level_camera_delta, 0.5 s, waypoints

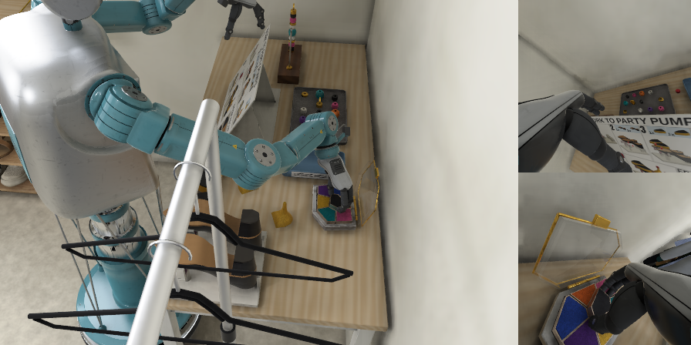R 221 1022 886, 0 100 -1, 39 -1 -92, 46, tips 14 17 124, 22 77 126, 4 77 125. L -41 719 1277, 0 100 0, -83 0 -56, 96, tips 15 12 123, 21 -106 124, 4 -106 125. Base. Camera 1064, 0 72 70, 100 0 0

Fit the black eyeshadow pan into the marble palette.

R500501500502500500506t500497500i500502500m500504500 L501500500 B500500500
